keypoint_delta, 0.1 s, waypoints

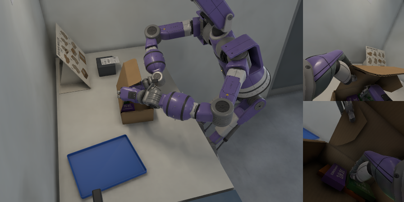R -150 1015 1224, -53 85 -9, -83 -53 -14, 0, tips 14 45 123, 21 52 126, 4 50 125, -13 51 122. L -132 873 1125, -26 55 80, 96 25 14, 2, tips 11 -35 124, 19 -51 124, 5 -52 124, -11 -53 120. Base. Camera 1063, 0 64 77, 100 0 0

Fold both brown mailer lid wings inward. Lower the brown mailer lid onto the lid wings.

R502498501504502500496497499t505524488i499482492m501492496r500499500 L502502502496499500504501501t502489497i501505498m500503498r500501499 B500500500
